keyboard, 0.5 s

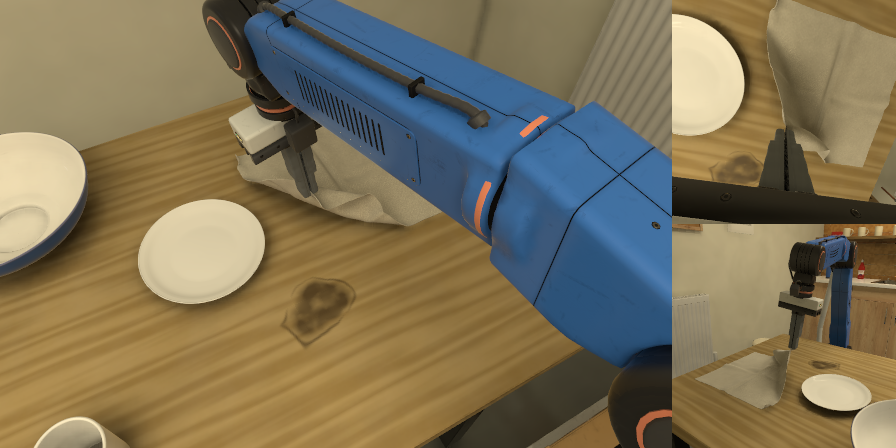R -53 537 475, 11 99 7, 82 -13 55, 2. Camera 647, -1 80 60, 100 2 0

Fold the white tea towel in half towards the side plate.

> a27 f65 s49 i5 e5 l9 x2
